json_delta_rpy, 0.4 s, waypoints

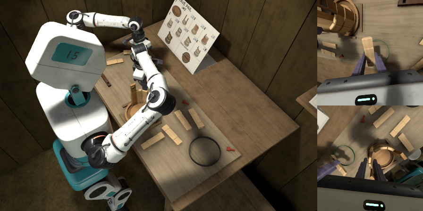R 409 51 201, 9 2 -100, -77 -63 -8, 24. L 503 212 146, 3 -26 -96, -21 94 -26, 32. Base. Camera 2 -705 1299, 30 47 -83, 84 -54 0

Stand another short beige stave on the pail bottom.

{"right": {"position": {"x": 2.2, "y": -58.6, "z": 144.4}, "rotation": {"roll": 2.4, "pitch": -24.7, "yaw": 0.6}, "grip": 0.23}, "left": {"position": {"x": -18.5, "y": -135.6, "z": 81.5}, "rotation": {"roll": -11.8, "pitch": 22.7, "yaw": 5.7}, "grip": 0.00}}
